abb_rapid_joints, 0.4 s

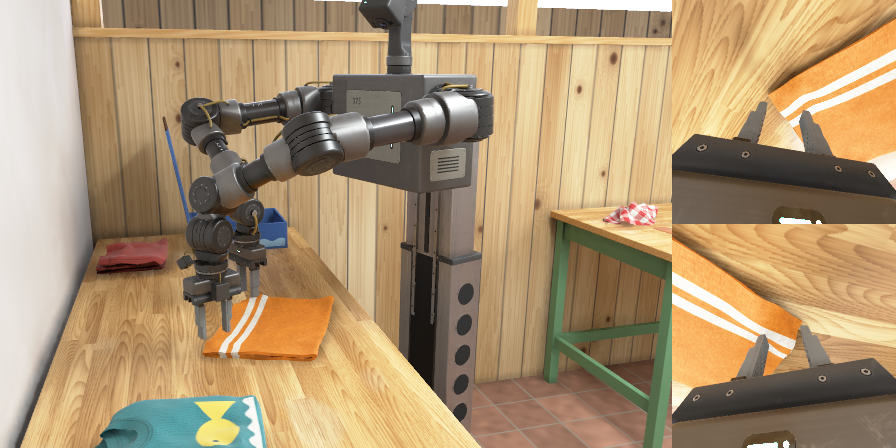R joints 87 16 -125 111 -56 -15 -4, 412 -150 44, 0 0 -100, 9 -100 0, 46. L joints 86 -4 -126 55 -57 16 -110, 604 66 58, 0 0 -100, -100 -8 0, 46. Torso joints 812. Base. Camera 1099 1218 590, -56 -79 -24, -82 57 0
T_ROB_R: MoveAbsJ [87.0,16.5,-125.4,111.1,-56.3,-15.0,-4.0], vmax, fine, tool0;
T_ROB_R: g_MoveTo 45.8;
T_ROB_L: MoveAbsJ [86.1,-4.0,-126.0,55.1,-57.4,16.2,-110.0], vmax, fine, tool0;
T_ROB_L: g_MoveTo 46.4;
Set_torso [811.5];
Set_base [0.0,0.0,0.0];

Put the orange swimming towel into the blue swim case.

T_ROB_R: MoveAbsJ [90.9,17.2,-123.4,115.0,-58.9,-12.5,-0.8], vmax, fine, tool0;
T_ROB_L: MoveAbsJ [88.6,-3.1,-124.6,58.1,-59.0,16.3,-108.9], vmax, fine, tool0;
